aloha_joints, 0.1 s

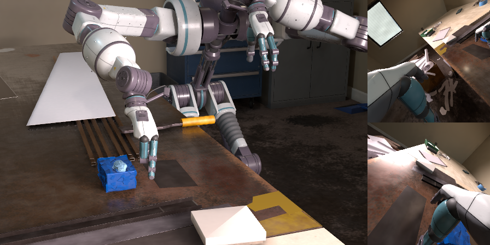R joints -27 117 44 84 83 -38 36, 856 -559 817, 0 -1 -100, 99 -15 0, 83, tips 21 -14 152, 22 125 154, 8 54 93. L joints 125 20 -66 124 63 -115 90, 596 -80 1033, 0 0 -100, -100 0 0, 119, tips 21 14 152, 30 -130 154, 6 -130 154. Torso joints 281. Camera 2445 -1016 1469, -90 32 -30, 34 94 0
[2.185, 0.356, -1.148, 2.165, 1.106, -2.014, 1.568, 1.00, 0.021, 0.014, 0.152, 0.030, -0.130, 0.154, 0.006, -0.130, 0.154, -0.464, 2.039, 0.775, 1.470, 1.444, -0.669, 0.620, 0.70, 0.021, -0.014, 0.152, 0.022, 0.125, 0.154, 0.008, 0.054, 0.093, 0.281]

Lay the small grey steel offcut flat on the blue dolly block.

[2.186, 0.355, -1.148, 2.165, 1.106, -2.014, 1.568, 1.00, 0.021, 0.014, 0.152, 0.030, -0.130, 0.154, 0.006, -0.130, 0.154, -0.489, 2.027, 0.791, 1.445, 1.529, -0.628, 0.459, 0.70, 0.021, -0.014, 0.152, 0.022, 0.130, 0.153, 0.008, 0.054, 0.092, 0.281]
